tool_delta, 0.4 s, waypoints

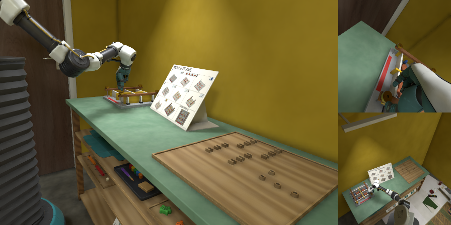R -276 226 1296, 0 100 0, -46 0 89, 22, tips 15 21 124, 15 73 126, 6 44 74, -10 40 66, -21 39 60. Base. Camera 1126, 1 27 96, 100 -5 0

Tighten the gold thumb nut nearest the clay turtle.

R498499501500500500499t500500500i500500500m500500500r500500500l500500500 B500500500
